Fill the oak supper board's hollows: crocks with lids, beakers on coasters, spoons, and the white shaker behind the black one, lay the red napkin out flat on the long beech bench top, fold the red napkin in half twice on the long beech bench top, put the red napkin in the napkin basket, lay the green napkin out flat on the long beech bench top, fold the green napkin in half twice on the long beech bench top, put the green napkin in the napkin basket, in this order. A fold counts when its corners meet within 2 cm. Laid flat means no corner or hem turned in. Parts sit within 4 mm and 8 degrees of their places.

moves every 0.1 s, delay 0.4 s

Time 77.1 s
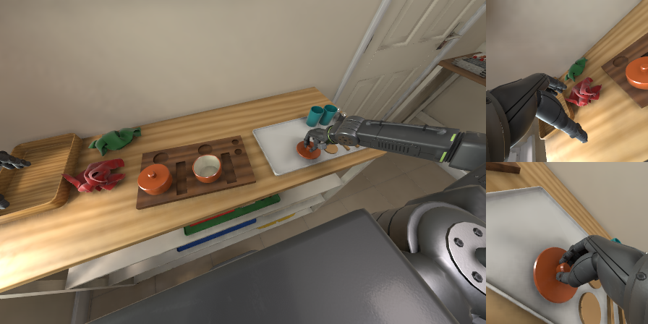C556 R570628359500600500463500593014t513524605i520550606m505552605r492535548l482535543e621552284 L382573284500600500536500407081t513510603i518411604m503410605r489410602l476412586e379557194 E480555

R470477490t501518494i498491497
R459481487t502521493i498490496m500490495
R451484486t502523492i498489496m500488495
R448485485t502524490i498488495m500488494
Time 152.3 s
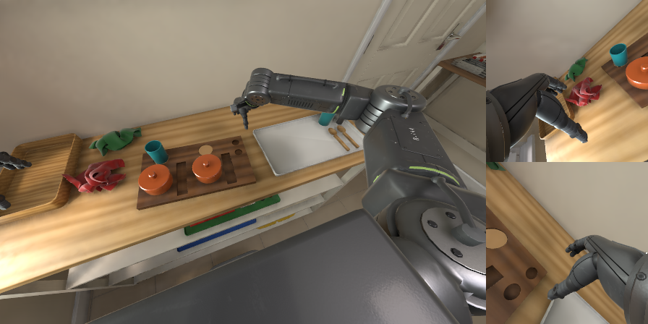C556 R503602371499600500457500590076t513495605i520584605m505583606r491534556l482533550e585556321 L383574284500600500536500407081t513510603i518411604m503410605r489410602l476412586e379559194 E480555

R565500520500508499500
R566501520500509500500
R566501520500509500500
R564500519500509500500
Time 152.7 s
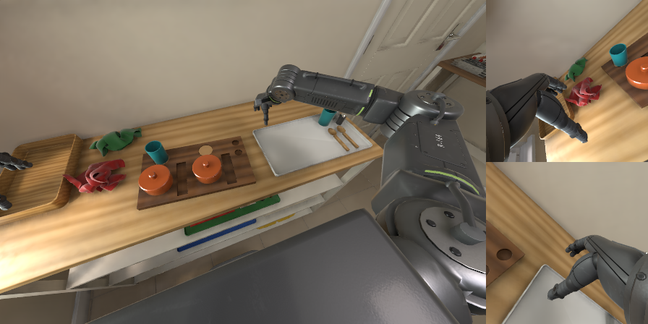C556 R523602378500600500466500594076t513495605i520584605m505583606r491534556l482533550e595555315 L382574284500600500536500407081t513510603i518411604m503410605r489410602l476412586e379559194 E480555

R563500519500509500500
R563501520501508500500
R564501520501508500500
R564500520501508499500e508495493
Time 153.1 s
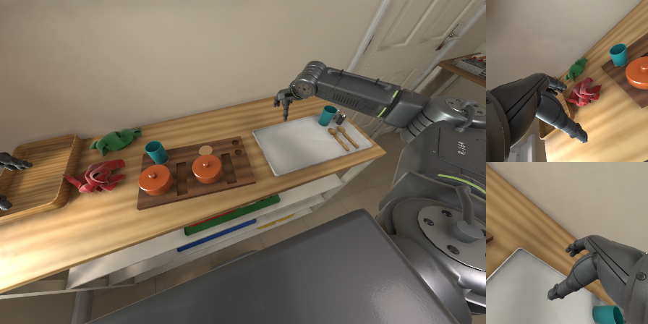C556 R543602385499600499475500597076t513495605i520584605m505583606r491534556l482533550e603554309 L382574284500600500536500407081t513510603i518411604m503410605r489410602l476412586e379559194 E480555

R564500520500509499500
R563500520500509499500
R563502520501509500500
R562507520501507500500
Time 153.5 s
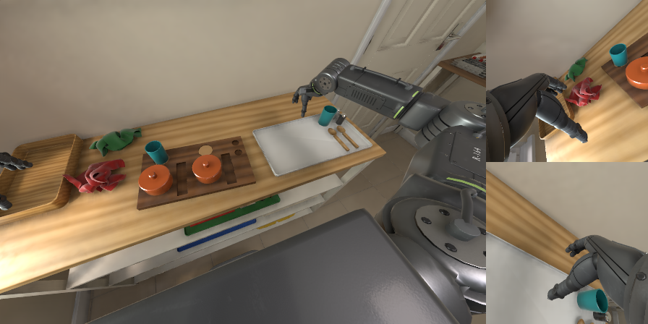C556 R562603392499600500483500599076t513495605i520584605m505583606r491534556l482533550e607554305 L382574284500600500536500407081t513510603i518411604m503410605r489410602l476412586e379559194 E480555

R559512518
R551515516
R542516513
R531514510
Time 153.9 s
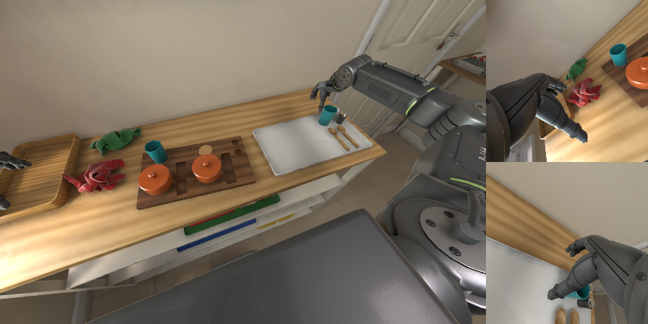C556 R582603399499600500492500600076t513495605i520584605m505583606r491534556l482533550e607553304 L382574284500600500536500407081t513510603i518411604m503410605r489410602l476412586e379558194 E480555

R522511507
R513507503
hold
hold
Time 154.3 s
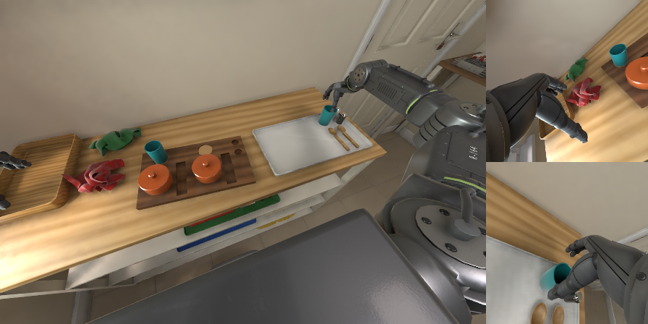C556 R596608404499600500494500600076t513495605i520584605m505583606r491534556l482533550e605555307 L382574284500600500536500407081t513510603i518411604m503410605r489410602l476412586e379558194 E480555

hold
hold
hold
hold
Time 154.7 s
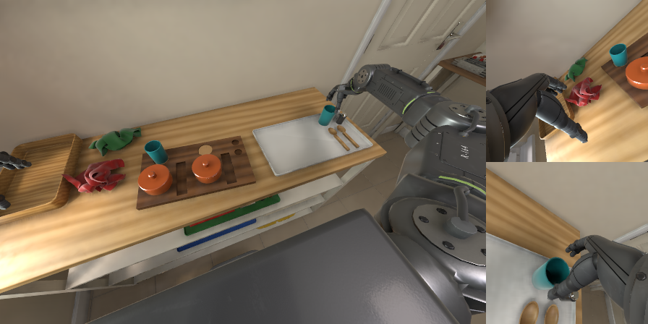C556 R599610405499600500494500600076t513495605i520584605m505583606r491534556l482533550e603556308 L382574284500600500536500407081t513510603i518411604m503410605r489410602l476412586e379558194 E480555

R499499499
R498499499
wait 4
R500501498
R500503498t500501500i500499500
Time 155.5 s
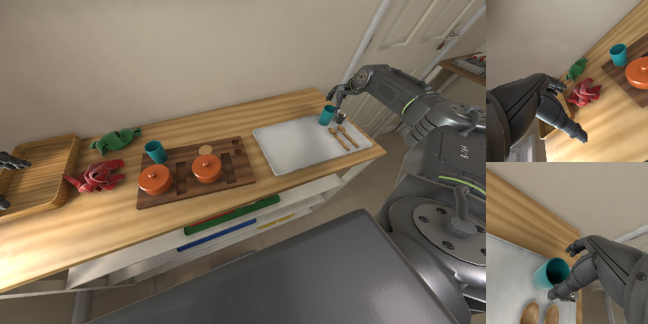C556 R599610405499600500494500600076t513495605i520584605m505583606r491534556l482533550e603556308 L382574284500600500536500407081t513510603i518411604m503410605r489410602l476412586e379558194 E480555

R500507498
R499511498
R499513498
R498514498
R499512498
R499509498
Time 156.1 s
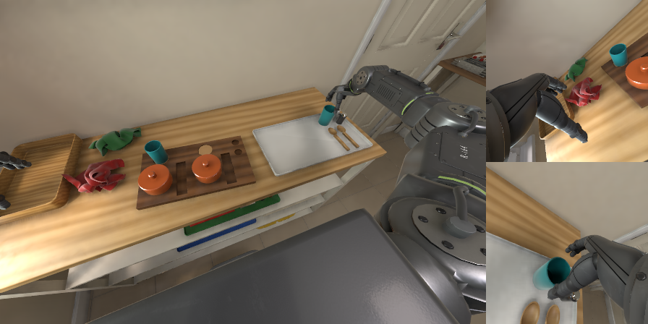C556 R599611405499600500494500600075t513496605i520583605m505583606r491534556l482533550e603557308 L382574284500600500536500407081t513510603i518411604m503410605r489410602l476412586e379558194 E480555

R499505499
hold
R500501499
hold
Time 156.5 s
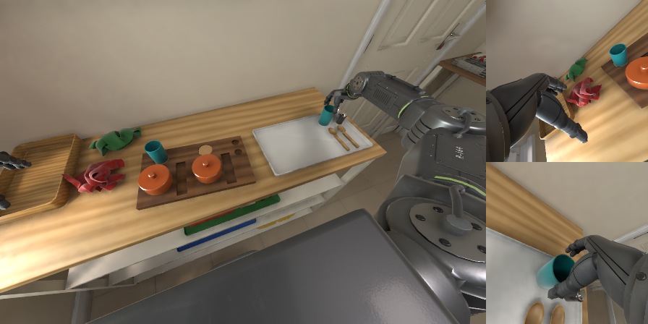C556 R598616405499600500494500600075t513496605i520583605m505583606r491534556l482533550e603558308 L382574284500600500536500407081t513510603i518411604m503410605r489410602l476412586e379558194 E480555

hold
hold
Rt500502500i500497500m500498500
Rt500508500i500491500m500492500
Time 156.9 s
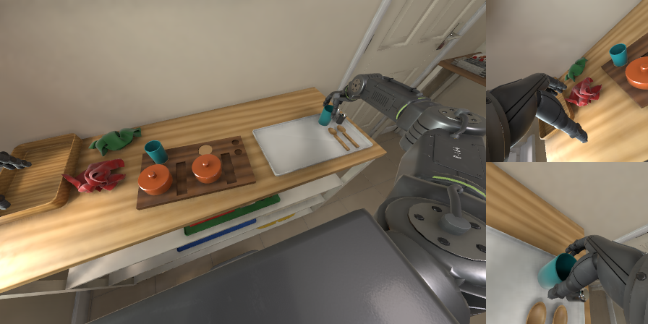C556 R598617405499600500494500600075t513496605i520583605m505583606r491534556l482533550e603559308 L382574284500600500536500407081t513510603i518411604m503410605r489410602l476412586e379558194 E480555

Rt500512500i500488500m500489500
Rt500511500i500489500m500488500
Rt500504500i500495500m500495500
Rt499500500i501500500m500500499
Rt500506500i500498500m500498499r500500499
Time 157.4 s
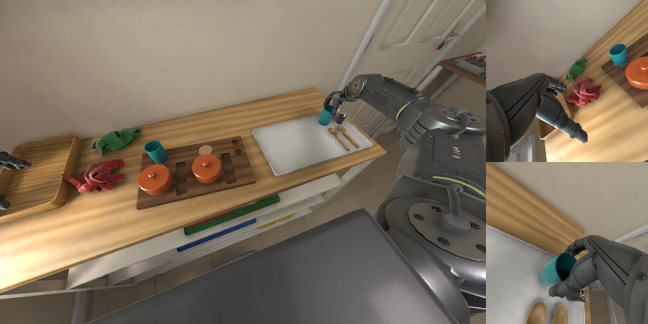C556 R598617405499600500494500600059t513503605i520574605m505576606r491534556l482533550e603559308 L382574284500600500536500407081t513510603i518411604m503410605r489410602l476412586e379558194 E480555

Rt500513499i499495500m500495499r500500497l501500498
Rt501516499i499493500m500493500
hold
Rt501515499i499491500m500491499r500500498l501500498
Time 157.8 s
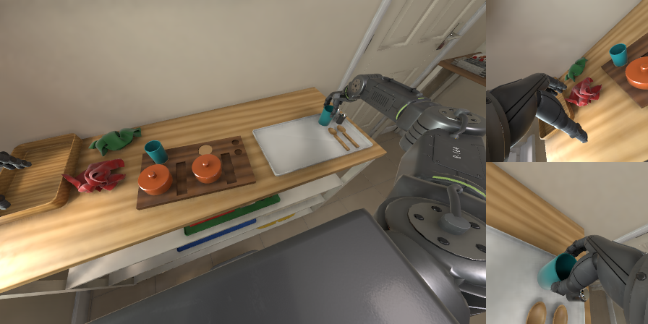C556 R598617405499600500494500600054t513506605i520571605m505573605r491534555l482533550e603559308 L382574284500600500536500407081t513510603i518411604m503410605r489410602l476412586e379558194 E480555

Ri499491499r500500498
Rr500500498l500500498
Rt501516498r500500498l500500498
hold
Rr500500498l500500498
hold
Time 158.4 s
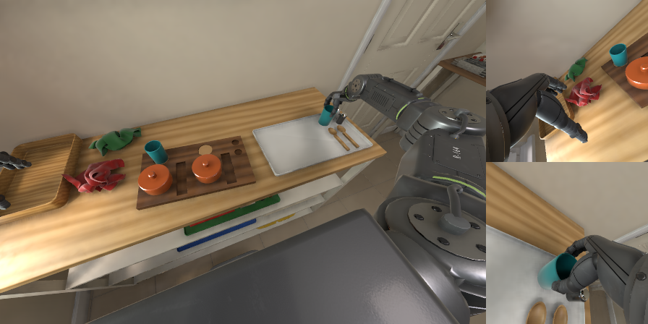C556 R598617405499600500494500600051t513507605i520569605m505572605r492534551l482533546e603559308 L382574284500600500536500407081t513510603i518411604m503410605r489410602l476412586e379558194 E480555

R500498499
R499493499r500501499l500501499
R498487498
R492482497
R484479495
R471479493r500501499l500501500
R458481490e505489497
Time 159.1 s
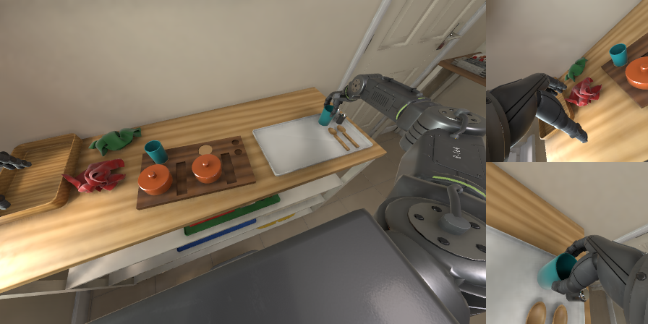C556 R598616405499600500494500600051t513507605i520569605m505572605r492534548l482534543e603558308 L382574284500600500536500407081t513510603i518411604m503410605r489410602l476412586e379558193 E480555

R448483487
R442485485
R439487484
R438488484500499500500
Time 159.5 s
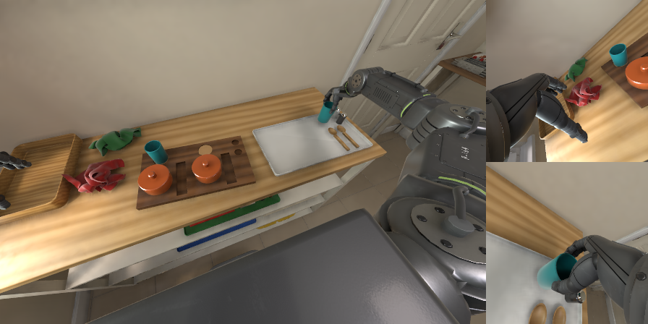C556 R593611403500600500494500600051t513507605i520569605m505572605r492535548l482535543e605556306 L382574284500600500536500407081t513510603i518411604m503410605r489410602l476412586e379558194 E480555

R438491482500496500500
R438494480500494500500
R439497478499493500500
R439499478499492500500e489500511
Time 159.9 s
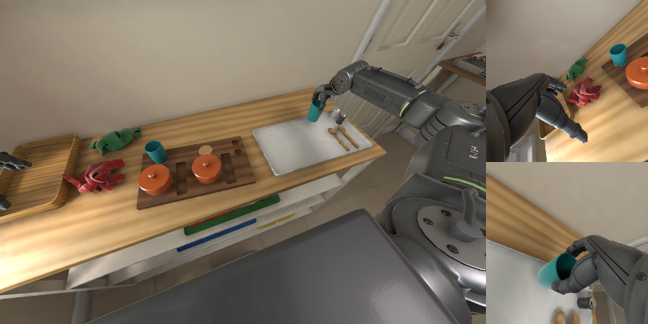C556 R575606399500600500494500600051t513507605i520569605m505572605r492535547l482535543e605554306 L382574284500600500536500407081t513510603i518411604m503410605r489410602l476412586e379558194 E480555

R440500478499492501500e486500513
R440500479500492501500e485499514
R441501479500492501500e482502515
R442501479500491500500
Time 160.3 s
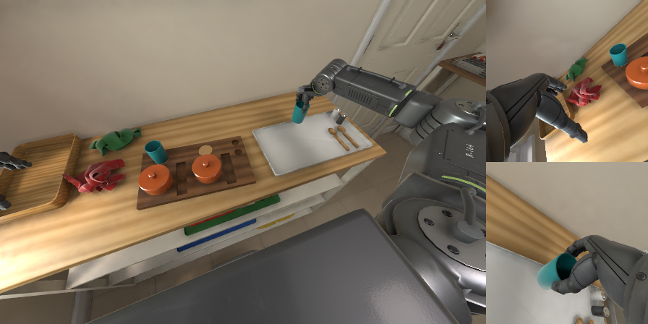C556 R556605393500600500489500599051t513507604i520569605m505572605r492535547l482535543e603554309 L382574284500600500536500407081t513510603i518411604m503410605r489410602l476412586e379558194 E480555

R441500479500491500500
R441500479500491500500
R440500479500492500500
R440499479500492500500e469503520
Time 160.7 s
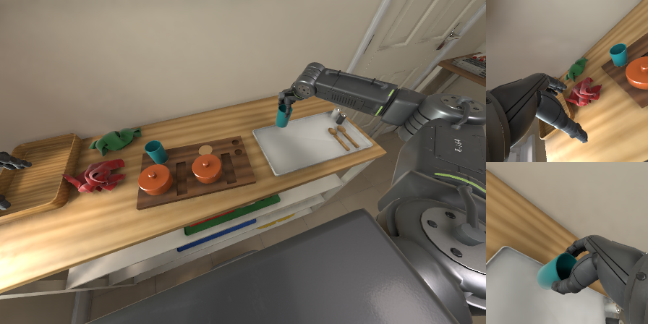C556 R537605386500600500480500598051t513507604i520569605m505572605r492535547l482535543e598554313 L382574284500600500536500407081t513510603i518411604m503410605r489410602l476412586e379558194 E480555

R439500478499492501500e466502520
R440500479500491501500
R440501479500491501500
R441502479500492500500
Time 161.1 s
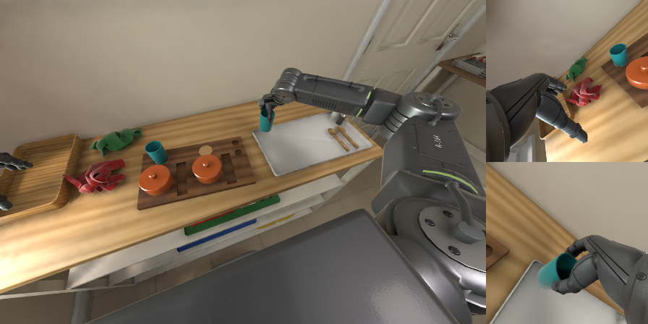C556 R519606380500600500471500596051t513507604i520569605m505572605r492535547l482535543e590557318 L383574284500600500536500407081t513510603i518411604m503410605r489410602l476412586e379559194 E480555

R441503478500492500500
R441503478500493500500
R441503477e453504512
R442503475e452503510
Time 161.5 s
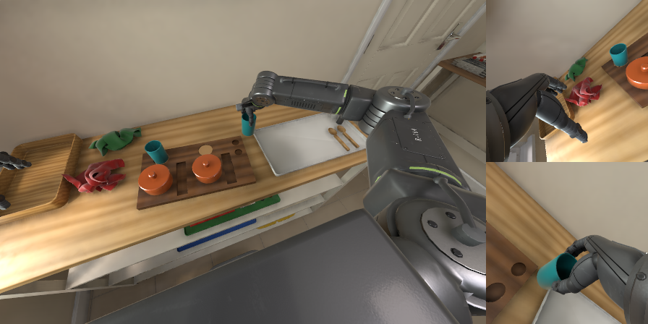C556 R500606373500600500462500593051t513507604i520569605m505572605r492535547l482535543e578557324 L383574284500600500536500407081t513510603i518411604m503410605r489410602l476412586e379558194 E480555

R444504474e451503508
R446505473e451500506
R452506475e455495504
R461507479e462495502
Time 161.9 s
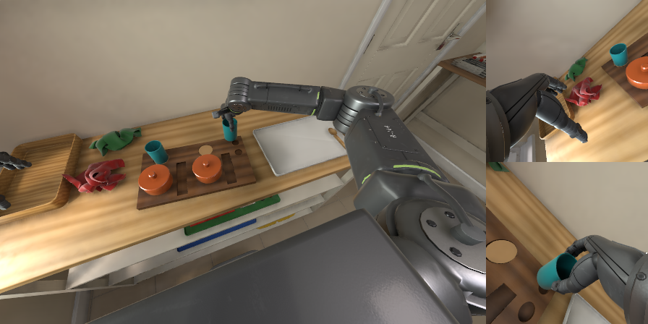C556 R482607366501600499456501590051t513507604i520569605m505572605r492535547l482535543e564559328 L383574284500600500536500407081t513510603i518411604m503410605r489410602l476412586e379559193 E480555

R475509485
R487511491
hold
R500505498
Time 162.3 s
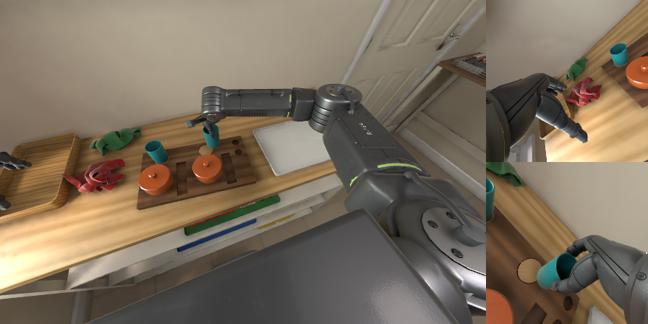C556 R465609358501600500456501590051t513507604i520569605m505572605r492535547l482535543e550558329 L383574284500600500536500407081t513510603i518411604m503410605r489410602l476412586e379559194 E480555

hold
hold
hold
hold
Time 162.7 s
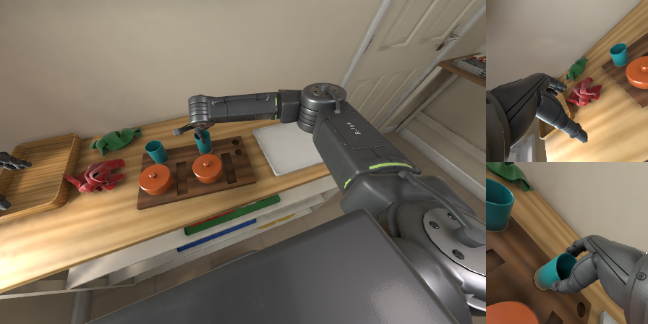C556 R460612355500600500456500590050t513507604i520569605m505572605r492535547l482535543e547559329 L383574284500600500536500407081t513510603i518411604m503410605r489410602l476412586e379559194 E480555

hold
hold
R503499500
hold
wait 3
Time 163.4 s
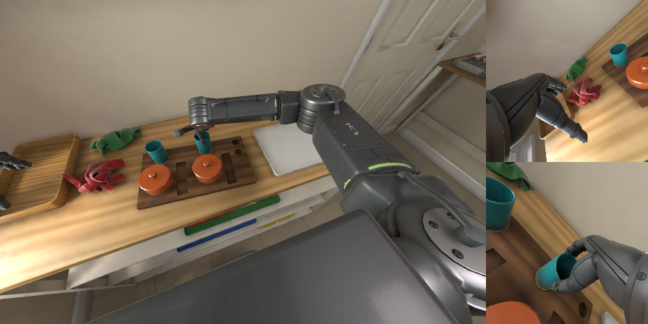C556 R460612355500600500456500590050t513507604i520569605m505572605r492535547l482535543e547559329 L383574284500600500536500407081t513510603i518411604m503410605r489410602l476412586e379559194 E480555

R501500499
hold
R501501498
R501502499
R501502499
R501502499
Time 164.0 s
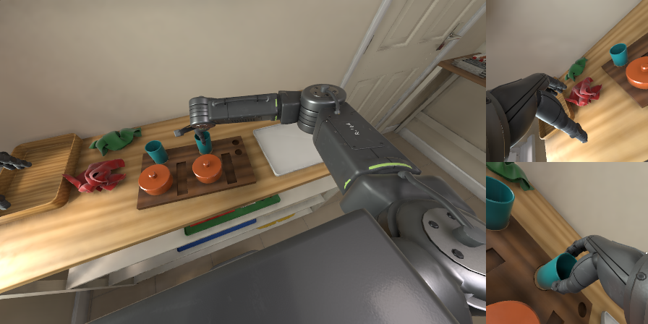C556 R461613355500600500456500590050t513507604i520569605m505572605r492535547l482535543e547559329 L383574284500600500536500407081t513510603i518411604m503410605r489410602l476412586e379559194 E480555

R501502499
R500502499
R500503500
R501503500
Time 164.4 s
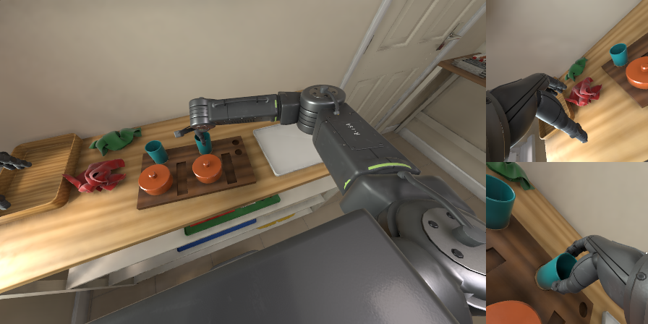C556 R460613355500600500456500590050t513507604i520569605m505572605r492535547l482535543e547560329 L383574284500600500536500407081t513510603i518411604m503410605r489410602l476412586e379559194 E480555

hold
R501499499
hold
R501499500
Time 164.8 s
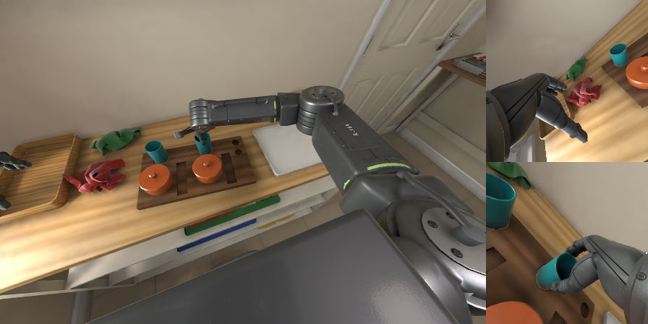C556 R460614355500600500456500590050t513507604i520569605m505571605r492535547l482535543e546561329 L383574284500600500536500407081t513510603i518411604m503410605r489410602l476412586e379559194 E480555

hold
hold
hold
Rt501514499i499494499m500493499r500501499
Rt500506500i500497500m500497500r500501500
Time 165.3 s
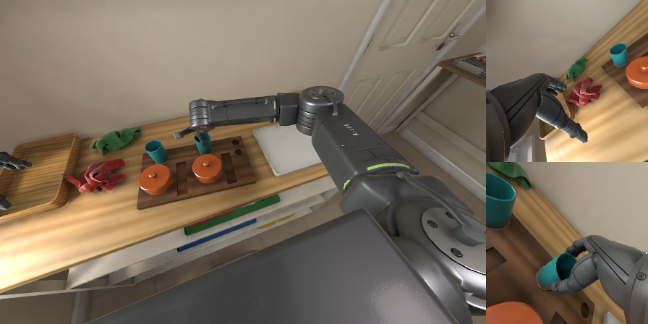C556 R460614355500600500456500590050t513507604i520569605m505571605r492535547l482535543e546561329 L383574284500600500536500407081t513510603i518411604m503410605r489410602l476412586e379559194 E480555

Rt500499500i500501500m500501500r500499500
Rt500499500r500499500
Rt500499500i500502500m500502500
Rt500498500i500502500m500502500
Rt500496500i500505500m500504500r500500501
Rt500496500i500506500r500500503l500499503
Rr500499503
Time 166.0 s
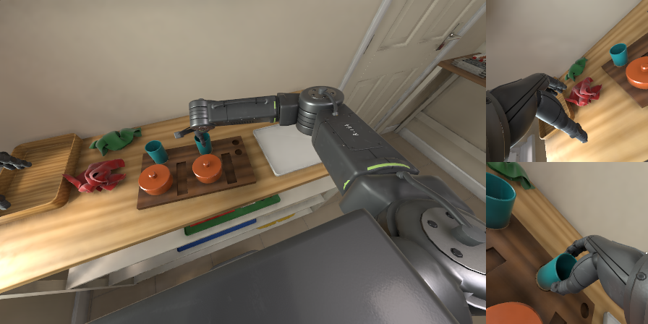C556 R460614355500600500456500590056t513505604i520572605m505574605r492535547l482535543e546561329 L383574284500600500536500407081t513510603i518411604m503410605r489410602l476412586e379559194 E480555

Rt500499500i500502500r500499505l501498505
Rt500499500i500502500m500502500
Rt500494500i500506500m500507500r500500504l500499503
Rr500500502
Rr500500502l500500501
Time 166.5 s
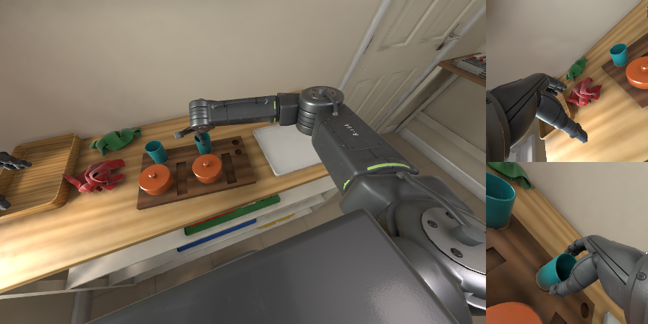C556 R460614355500600500456500590064t513501605i520577605m505577605r492534551l482533546e546561329 L383574284500600500536500407081t513510603i518411604m503410605r489410602l476412586e379559194 E480555

hold
hold
R501496499
R501492499
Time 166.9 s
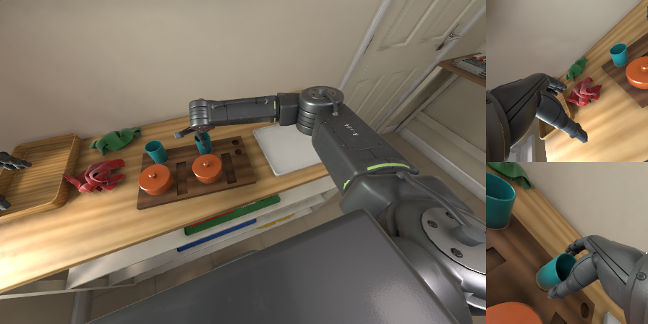C556 R460614355500600500456500590076t513495604i520583605m505583605r492534555l482532550e546561329 L383574284500600500536500407081t513510603i518411604m503410605r489410602l476412586e379559194 E480555

R501485499
R502480499e500485502
R502476499e500477503
R502475499e501476502
R502478499e500479502
R502481499e500482500
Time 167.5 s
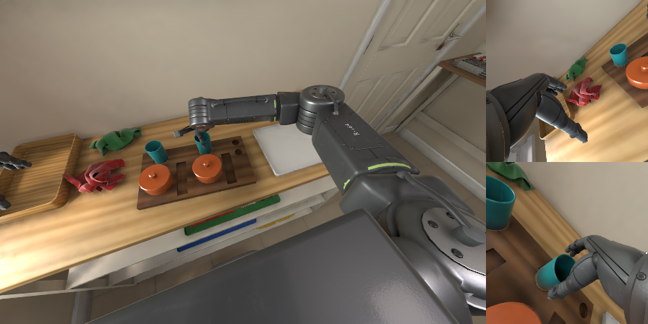C556 R460612355500600500456500590076t513495604i520583605m505584605r492534555l482532550e547559329 L383574284500600500536500407081t513510603i518411604m503410605r489410602l476412586e379559194 E480555

Re499488501
R502492500
hold
hold
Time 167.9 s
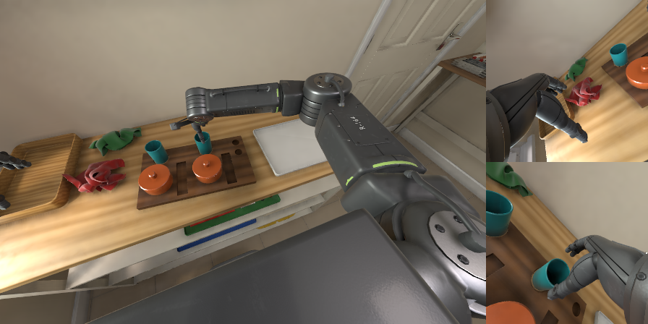C556 R460604355500600500456500590076t513495604i520583605m505584605r492534555l482532550e547552330 L383574284500600500536500407081t513510603i518411604m503410605r489410602l476412586e379558194 E480555

R501499499
hold
hold
hold
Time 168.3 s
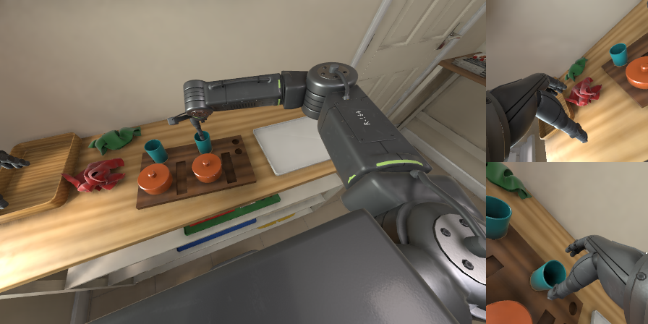C556 R460601355500600500456500590076t513495604i520583605m505584605r492534555l482532550e547548330 L383572284500600500536500407081t513510603i518411604m503410605r489410602l476412586e379557194 E480555

B500496500
B500485500
B501469500
B502456500
B502447499
B501445499
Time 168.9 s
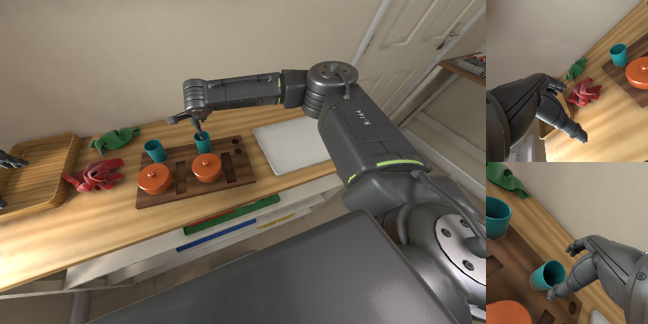C556 R461601355501600500456500590076t513495604i520583605m505584605r492534555l482532550e549548330 L383573285501600500536500407081t513510603i518411604m503410605r489410602l476412586e381557194 E480555

B501448500
B501458500
B501472500
B500488500
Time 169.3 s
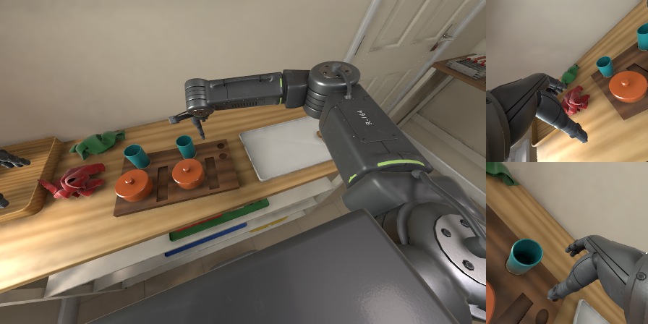C556 R461601355500600499456500590076t513495604i520583605m505584605r492534555l482532550e547548329 L383572284500600500536500407081t513510603i518411604m503410605r489410602l476412586e378556193 E480555

hold
hold
hold
hold
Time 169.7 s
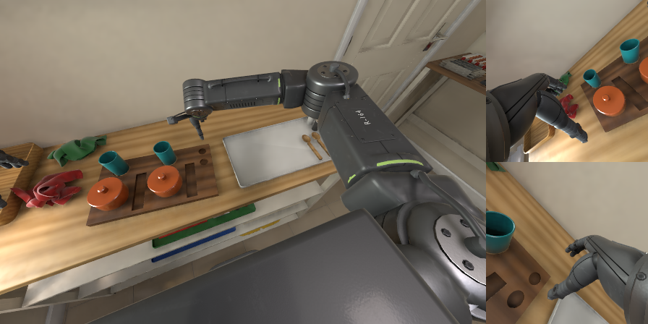C557 R459601355500600499456500590076t513495604i520583605m505584605r492534555l482532550e545548329 L382572284500600500536500407081t513510603i518411604m503410605r489410602l476412586e377557193 E480555

hold
hold
hold
hold
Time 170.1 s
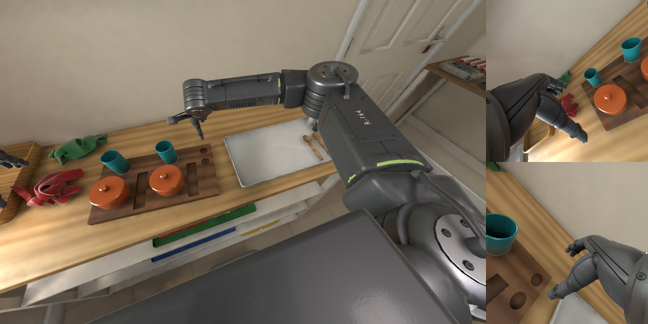C556 R460601355500600500456500590076t513495604i520583605m505584605r492534555l482532550e547548330 L383573284500600500536500407081t513510603i518411604m503410605r489410602l476412586e380557194 E480555

Rm500499500
Rt500499500i498502500m500488499
Rt500497499i496504499m499465486
Rt500495499i494505499m500457467
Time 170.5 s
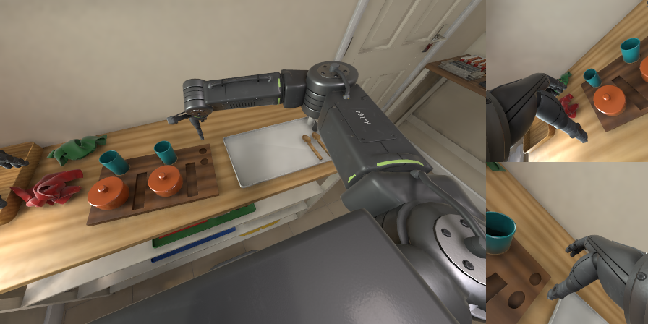C556 R460601355500600500456500590076t513495604i520583605m505584605r492534555l482532550e547548330 L383572284500600500536500407081t513510603i518411604m503410605r489410602l476412586e379557194 E480555

Ri495504499m501470462
Rm501488473
hold
Rm500499496
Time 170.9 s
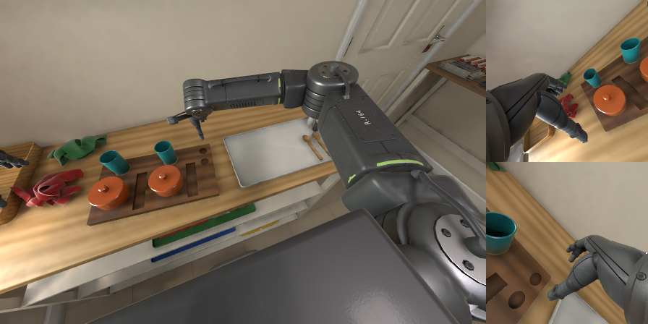C556 R460601355500600500456500590063t513492604i516587604m504548590r492534555l482532550e547548330 L383572284500600500536500407081t513510603i518411604m503410605r489410602l476412586e379557194 E480555

hold
R505499499500499500500i500499500m500500499
R509499499501497500500
R517500498501494499500t500502501i500498501
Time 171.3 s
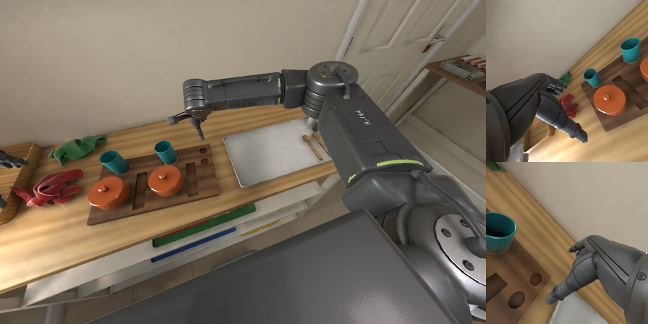C556 R460601355500600500456500590060t513490603i513589604m505536563r492534555l482532550e547548330 L383572284500600500536500407081t513510603i518411604m503410605r489410602l476412586e379557194 E480555

R526501497502491498500i500501500
R536502495503488498500t500504501i499500500
R546503495504484497500t500505501i500494501
R554504494504481497500i500498500
R558505493504479496500t500503501i500499501e561497487
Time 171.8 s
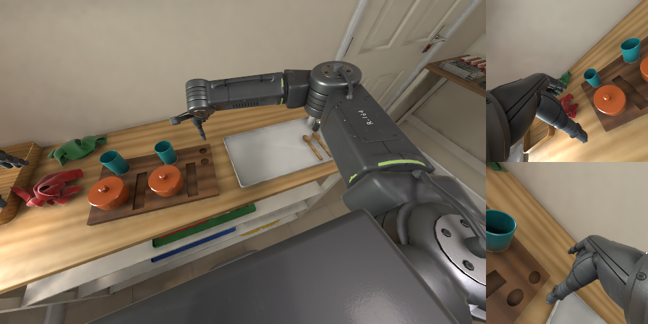C556 R463601355501600501452500588058t513490604i513585605m505536562r492534555l482532550e552548330 L383572284500600500536500407081t513510603i518411604m503410605r489410602l476412586e379557194 E480555

R561505492504478496500t500508501i500495501m500500499r500500499l500500499e563496482
R562504491505477495500t500504500i500496500m500501500r499500500l500500501e563495476 Le500498501
R564504492505477495500t500501499m500500501l500500501e563497471
R564504493505477495500t500500499i500499499m500500501r500500501e561498467 Le499498500
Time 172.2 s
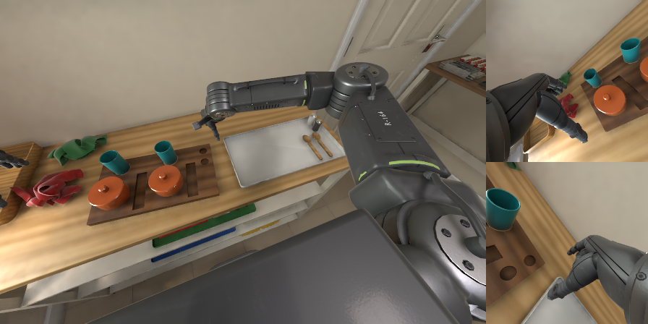C556 R477602354503600505438498579051t513496605i513582606m505536562r492534555l482532550e568548328 L383572284500600500536500407081t513510603i518411604m503410605r489410602l476412586e379557194 E480555

R565504494504477496500t500502499i500497499e558499463
R564505494504477496500t500504500i500496500e554500460 Le500499500
R563505495505477496500t500504500i500495500
R563507495505477496500t500505500i500495500
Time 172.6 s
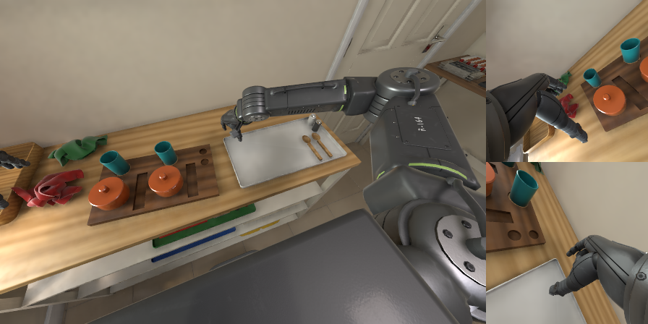C556 R496604352506599512421497561045t513500605i513578606m505537563r491534555l482532550e588548320 L383573284500600500536500407081t513510603i518411604m503410605r489410602l476412586e379558194 E480555

R564509496506477496500i500495500
R564510497507478497500t500503500i500496500
R564513497507478498500t500504500i500496500
R563515498508478499500
